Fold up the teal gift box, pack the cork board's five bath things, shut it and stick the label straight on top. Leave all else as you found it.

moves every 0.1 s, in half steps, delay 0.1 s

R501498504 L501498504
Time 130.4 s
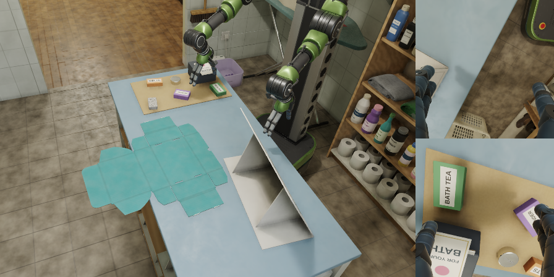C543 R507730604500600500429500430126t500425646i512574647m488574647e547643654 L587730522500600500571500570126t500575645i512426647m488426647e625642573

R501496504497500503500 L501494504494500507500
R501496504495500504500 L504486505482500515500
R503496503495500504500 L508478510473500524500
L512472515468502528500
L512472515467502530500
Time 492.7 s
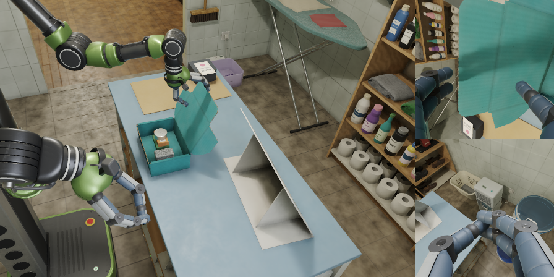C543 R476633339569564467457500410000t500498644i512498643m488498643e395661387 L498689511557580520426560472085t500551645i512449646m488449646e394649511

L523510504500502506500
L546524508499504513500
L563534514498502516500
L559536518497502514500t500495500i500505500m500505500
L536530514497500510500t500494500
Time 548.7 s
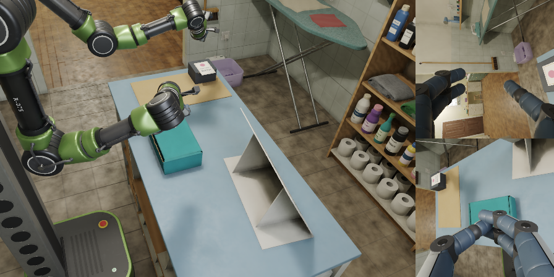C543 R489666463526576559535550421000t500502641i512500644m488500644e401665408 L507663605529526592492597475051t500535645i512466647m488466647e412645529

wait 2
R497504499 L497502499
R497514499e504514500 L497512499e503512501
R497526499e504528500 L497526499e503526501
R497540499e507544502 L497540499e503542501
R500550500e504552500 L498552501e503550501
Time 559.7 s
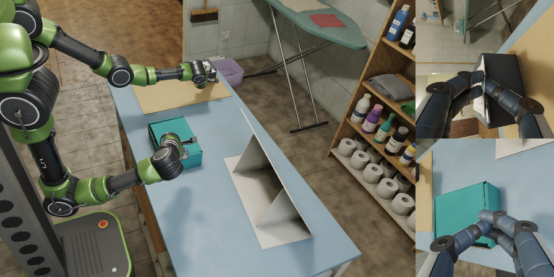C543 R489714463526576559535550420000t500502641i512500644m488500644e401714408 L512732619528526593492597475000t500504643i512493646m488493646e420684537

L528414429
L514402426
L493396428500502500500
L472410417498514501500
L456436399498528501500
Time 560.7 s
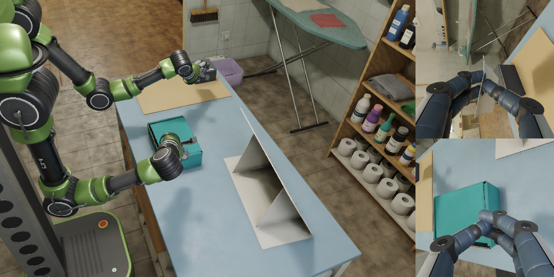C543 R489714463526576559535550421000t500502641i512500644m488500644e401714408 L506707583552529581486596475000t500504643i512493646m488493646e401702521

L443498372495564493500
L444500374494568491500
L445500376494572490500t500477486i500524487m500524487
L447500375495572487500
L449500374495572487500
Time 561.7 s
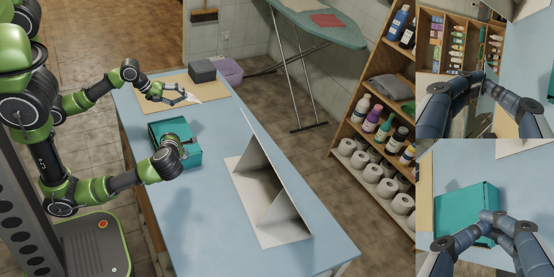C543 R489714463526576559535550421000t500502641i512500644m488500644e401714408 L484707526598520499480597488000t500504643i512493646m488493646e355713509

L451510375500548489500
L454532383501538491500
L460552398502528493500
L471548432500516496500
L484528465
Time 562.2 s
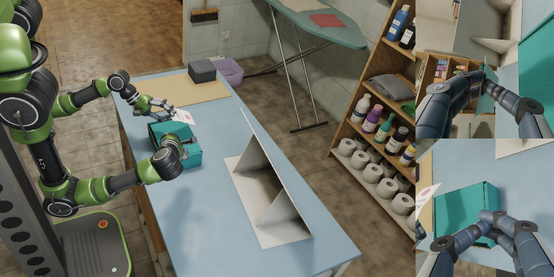C543 R489714463526576559535550421000t500502641i512500644m488500644e401714408 L475711504595515473483598493000t500504643i512493646m488493646e344712507

hold
hold
hold
hold
hold
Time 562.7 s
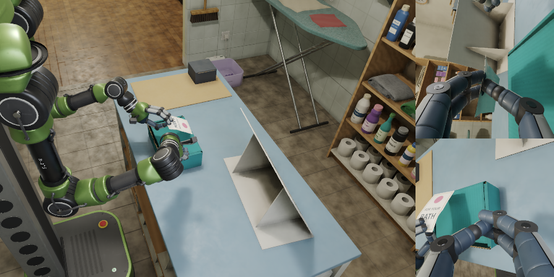C543 R489714463526576559535550420000t500502641i512500644m488500644e401714408 L473714499594514469484598494000t500504643i512493646m488493646e340712508

hold
hold
L497500499
Lt500478487i500524486
hold
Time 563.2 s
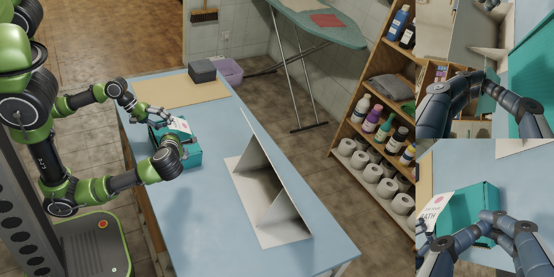C543 R489714463526576559535550421000t500502641i512500644m488500644e401714408 L473714499594514469484598494000t500504643i512493646m488493646e340712508

hold
hold
hold
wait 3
R507500540495494509500 L499504503493502498500
R515502578488490518500 L498508505487502499500
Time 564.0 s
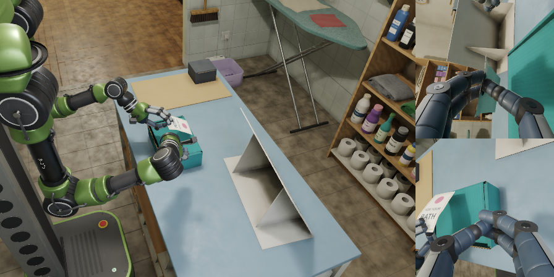C543 R489714463526576559535550420000t500502641i512500644m488500644e401714408 L473714499594514469484598493000t500504643i512493646m488493646e340712508

R524504611484486526500 L498514505483500500500
R527506618483486528500 L495514504481498501500
R525506619483484528500 L495514504484498502500
R520502612484486526500 L493512503487500501500
R512500579490490519500 L494508502492500501500
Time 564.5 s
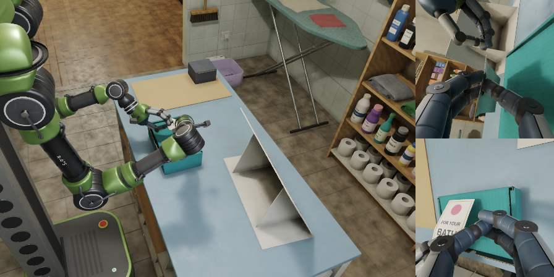C543 R494716484506585552534547419000t500502641i512500644m488500644e420712414 L473717500594511468483597482000t500504643i512493646m488493646e340712506

R506498543
hold
R498498501500500500500
hold
hold
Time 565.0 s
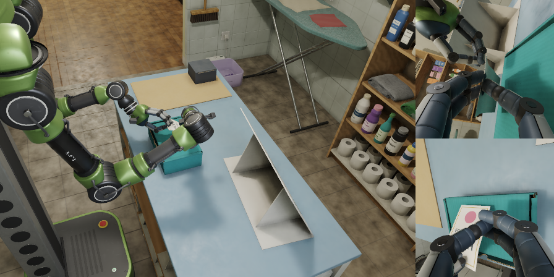C543 R495716492498587549533547418000t500502641i512500644m488500644e429709419 L472718500594510468483596479000t500504643i512493646m488493646e339712506

R492506514 L500506496500496500500t500479487i500525485m500524486
R487512527 L500512496500492500500
R481516540 L500520494
R478516543 L499522496
R480518542 L494522496
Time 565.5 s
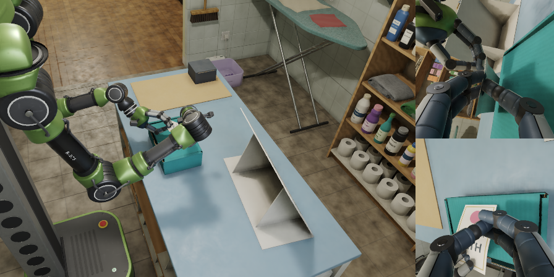C543 R494718497498587549533547418000t500502641i512500644m488500644e428709420 L472720500595510471483596479000t500504643i512493646m488493646e338711506

R482522541 L492522497499500503500
R481528540 L487520494498500505500
R482532535 L485518495
R486542525 L487512494
R494550511 L492506497499500503500
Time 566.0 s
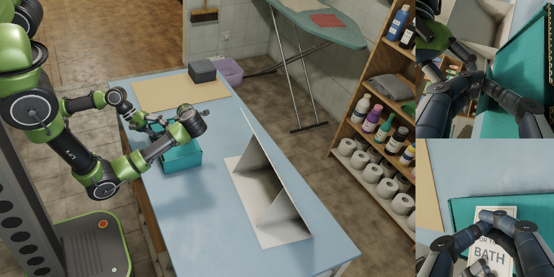C543 R490724505498587549533547418000t500502641i512500644m488500644e426709422 L471725499595512471481596478000t500504643i512493646m488493646e336711506

R499550503
R499544498
R499528498
R499514498
Rt500520486m500482490
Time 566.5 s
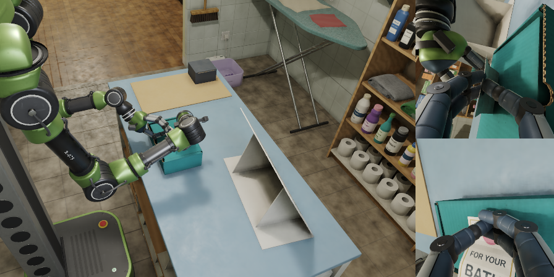C543 R490732506498587549533547418000t500502641i512500644m488499644e424710421 L470725499595513471480595477000t500504643i512493646m488493646e336711506

Rt500521485i500482489m500483490
hold
Rt500520486i500483490
Lt500489495i500514494m500513494
Ri500482490 Lt500501500i500501500m500501500
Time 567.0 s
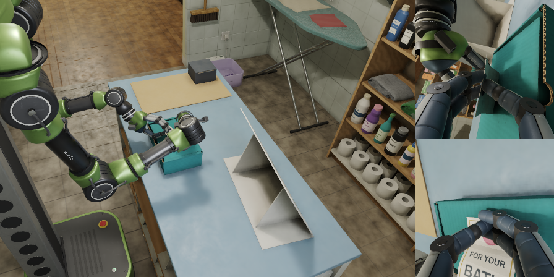C543 R490733506498587549533547418000t500502641i512500644m488499643e424710421 L470725499595513471480595477000t500504643i512493646m488493646e336711506

Lt500502500i500499500m500499500
Lt500503500i500497500m500497500
Ri500483490 Lt500503500i500496500m500496500
Rm500484491 L497500499t500507501i500494500m500493500
Lt500510502
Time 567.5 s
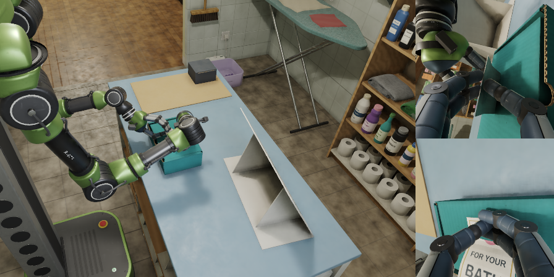C543 R490733506499587549533547418000t500502641i512500644m488499644e424710421 L470725499595513471480595477001t500508643i512489647m488489646e336711506

Lt500512502i500496500
Rt500519487 Lt500511502m500497500
Ri500484491 Lt500510502
L490506497t500509502
L480506493
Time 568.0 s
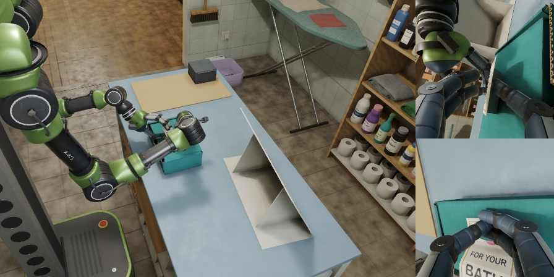C543 R490733506499587549533547418000t500502641i512500644m488499644e424710421 L471724499595513471480595477014t500516645i512485647m488485646e336711506

L465508488t500508501
L451510480
L446510476
Rm500485492 L438510473t500506501
Rt500518488 L444510477
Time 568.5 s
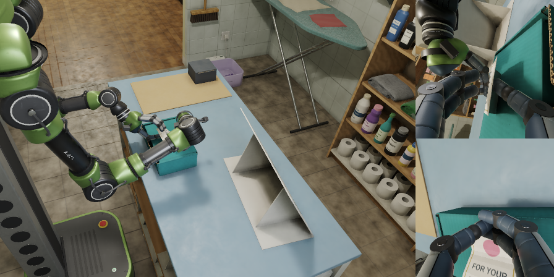C543 R490733506498587549533547418000t500502641i512500644m488499644e424710421 L464724496595513471480595478016t500518646i512485647m488484646e331709506

L459510484500500500500
Rt500517489i500486492m500488493
Rt500516490i500487493m500488493 Lt500504500
hold
hold
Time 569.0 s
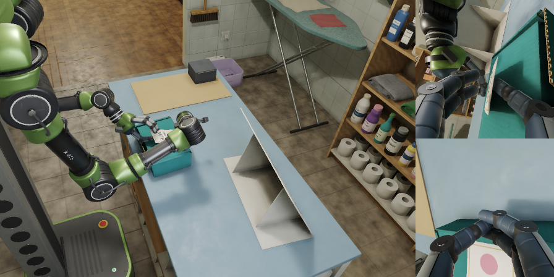C543 R490733506498587549533547418000t500502642i512501644m488498644e424710421 L459724494595513471480595478016t500518646i512485647m488484646e324707507

Rt500515491i500487493m500489494 Lt500504500
R495492498500498500500
R488476492502492499500t500514491i500488493m500490494
R474462484502490499500t500513492i500489494m500491495
R456462470502492499500t500514492i500488494m500490494 Lt500504501
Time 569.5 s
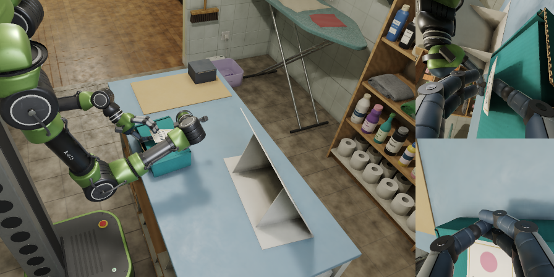C543 R489731505497587549535547419000t500501642i512501644m488498644e424710421 L459725494595513471480595478016t500517645i512485647m488484646e324707507

R443478464t500515491i500487493m500488494
R447506469m500489494
R462524479t500513492i500488494m500490494 Lt500503500
R479530489t500512493i500489495m500490495
R490528495i500489494
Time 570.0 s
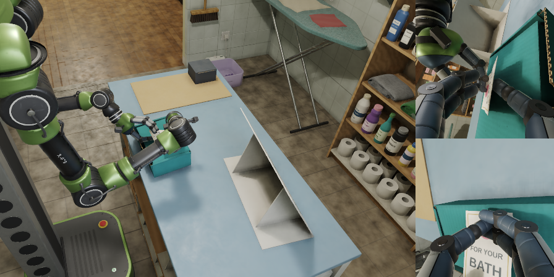C543 R480730500497587549537547420000t500502642i512501645m488499644e417712417 L458725494595514471480595478016t500518646i512485647m488484646e324707507

R495524498 Lt500503500
R495522498i500489494m500491495 L497504499501502502500t500502500
L497498499504502511500
Ri500489494m500490495 L500492500506502521500
Rt500514491i500488493m500490494 L503488501507502529500
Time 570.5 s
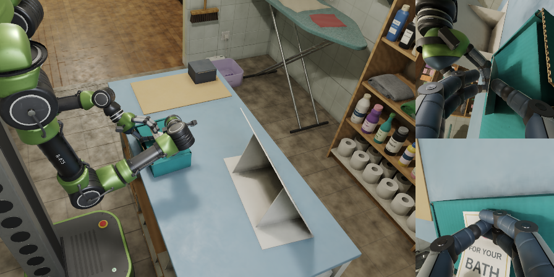C543 R479733500496587550537547420000t500501642i512501645m488498644e415712416 L459725494594517470476595479016t500518645i512485647m488484646e325707507

Rm500489494 L500488500505502528500
Rt500516491i500486493 L489492494504500520500t500499500
R497510499t500520486i500483490m500484490 L472496489t500498500
Rt500521486i500482490 L452496487t500496499
Rt500520487i500484491m500485491 L446496489t500494498
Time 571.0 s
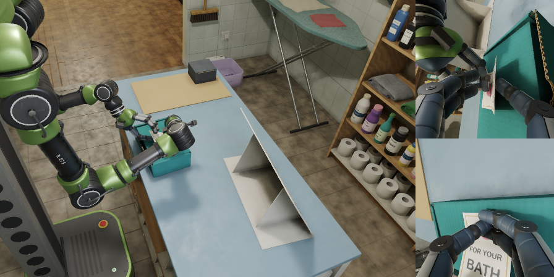C543 R479733500496587550537548420000t500501641i512500644m488498644e415712416 L458724494590532471462591483021t500522647i512485647m488484646e331709508

Rt500522485i500482489m500483489 L457498493t500493498
Rm500484490 Lt500493498
hold
hold
hold
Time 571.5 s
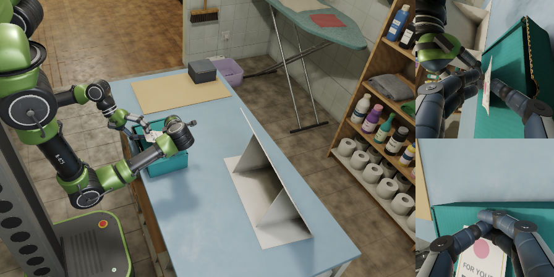C543 R479733500496587550537547420000t500502641i512500644m488496643e415712416 L451723493590532471462591483013t500515645i512485647m488484646e323707508

hold
Lt500501500
L502500499
hold
Lt500502500
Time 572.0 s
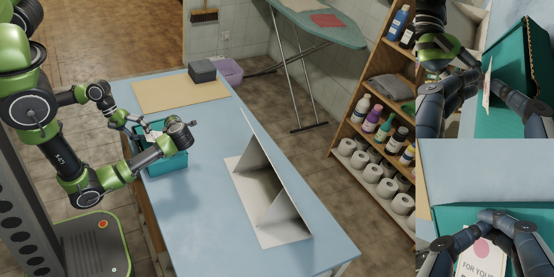C543 R479733500496587550537547420000t500502641i512500644m488496643e415712416 L451723493590532471462591482013t500515645i512485647m488484646e323707508

Lt500502501
hold
hold
R496496500 L501500502498502505500
R489482498500504500500 L503500501494502511500
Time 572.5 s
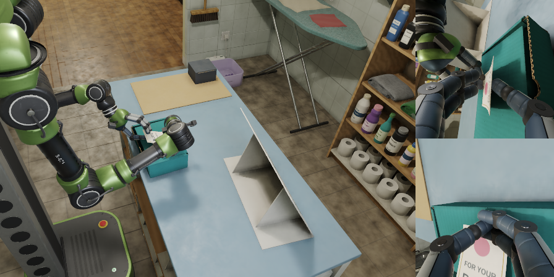C543 R479733500496587550537547420000t500502641i512500644m488496643e415712416 L452724493590532471462591482015t500517646i512485647m488484646e324707508

R479472495 L507502502491502516500
R470468490t500520486m500485491 L511504500489500521500
R463480487i500483490 L511506500490500523500
R460496486 L509506501490500523500
R467514487 L505506502493500516500
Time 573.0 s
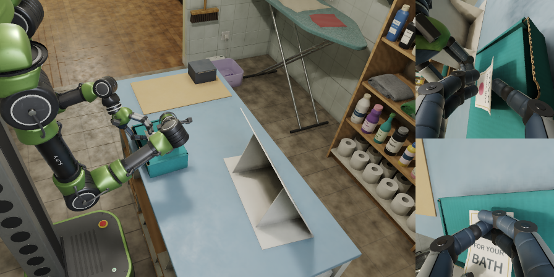C543 R474729498497587550536547420000t500502641i512500644m488497643e412713414 L453725493585542468451584477015t500517646i512485647m488484646e331710507

R476524488
R486526492
R491524495 L499500498
R497520497
R497520499
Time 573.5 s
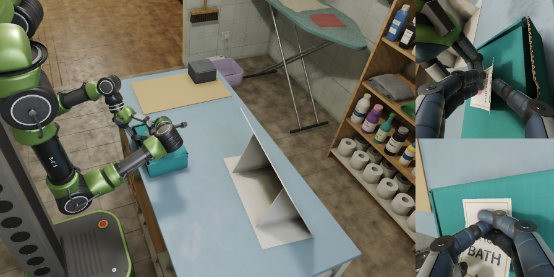C543 R470733497497587550536548420000t500502641i512500644m488496642e407713411 L454725493583545467446581475016t500517646i512485647m488484646e335711507

Rt500521486i500482490 Lt500499499
Ri500482489
hold
hold
L501502502495500510500
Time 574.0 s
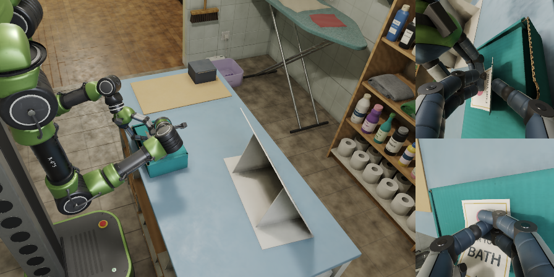C543 R470733497497586551536548420000t500502641i512500644m488496642e406713411 L454725493583545467446581475016t500517645i512485647m488484646e335711507

L503508501492500518500t500498499
L503512503488500524500t500498500
L501514502489500521500
L496512500493500516500
L490506495
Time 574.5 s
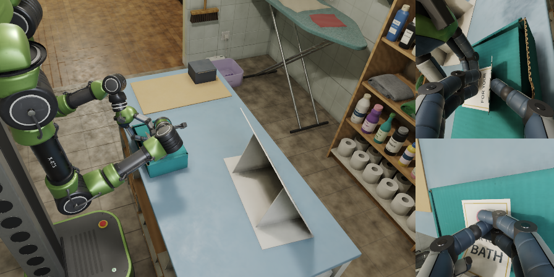C543 R470733497497586551536548420000t500502641i512500644m488496642e406713411 L454727493577553464437572471014t500516645i512485647m488484646e341712507

L485502495
L484498493
L486496492t500500499
L489496494
R499516498497500499500
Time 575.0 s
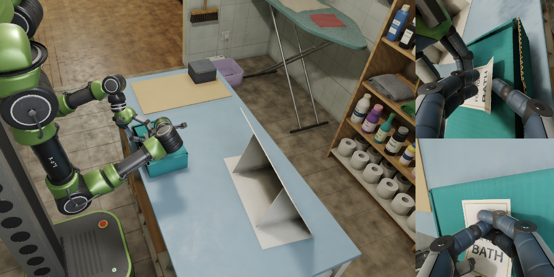C543 R470733497497586551536548420000t500502641i512500644m488496642e406713411 L452729493576555464435570470015t500517646i512485647m488484646e340712507

Lt500499499
hold
hold
R500518500 L494496500487492505500
R500520500 L494496502474484510500t500501499i500498500m500498500
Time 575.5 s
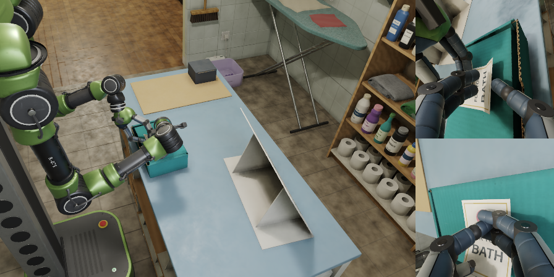C543 R470733497497586550536548420000t500502641i512499644m488496642e406713411 L452728492576554464435570470015t500517646i512485647m488484646e340712507

L493498503465476516500
L493498503463474516500t500504499i500496500m500496500
L493498505463474516500t500503500
L493500505463474516500
L490500502469478514500t500501501
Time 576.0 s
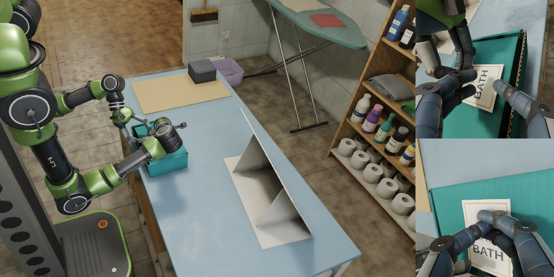C543 R470733497498586550537548420000t500502641i512499644m488496642e406713411 L450728493576554464436553445022t500520645i512481647m488481646e339711506

L487500499475482512500
hold
hold
hold
L500500500
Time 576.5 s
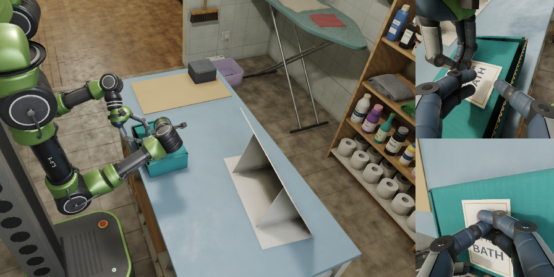C543 R470733497498586550536548420000t500502641i512499644m488496642e406713411 L448728493576555464439541432023t500521646i512481647m488480646e336711504

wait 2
L486496501520512486500t500503500i500497500m500497500
L471492503542524471500t500504500i500495500m500496500
L455500507559532460500t500505500i500495500m500495500
L452512510563532458500
L462526508554526464500
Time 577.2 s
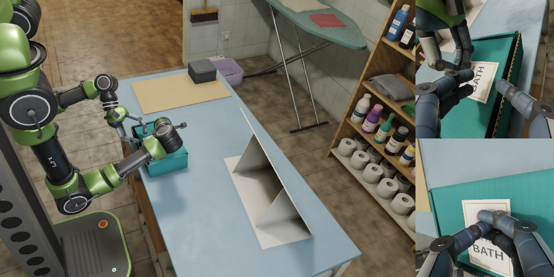C543 R470733497497586550536548420000t500502641i512499644m488496642e406713411 L445727493579550465439560448030t500524646i512477647m488477646e330709503

L479532506544520470500
L500526506527512481500
L516518509
L524508512
L526504511
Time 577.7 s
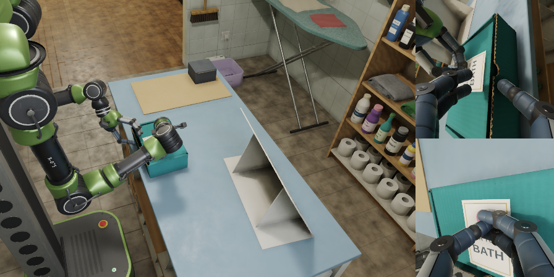C543 R470733497498586550537548420000t500502641i512499644m488496642e406713411 L441732495584543467448582476034t500526646i512475647m488475646e319705503

L519500510
L513500506
L496498500t500498500
R499518498 L481492495
R501504497 L474468506502498495500
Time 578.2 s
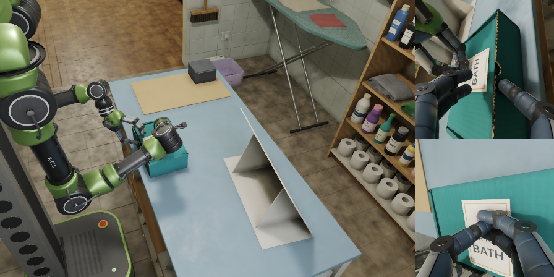C543 R470733497498586551537548420000t500502641i512499644m488496642e406713411 L443732496584543467448582476035t500528646i512475647m488475646e322706503

R507490495 L475444525503498492500
R522486485i500483490 L491434559506500487500
R538488477t500518488i500484491m500487493 L509438589509500484500
R534506476t500516490i500486493m500489494 L526452621511500479500
R520522486t500515490i500487493m500490494 L533462644512500476500t500504500i500496500m500496500
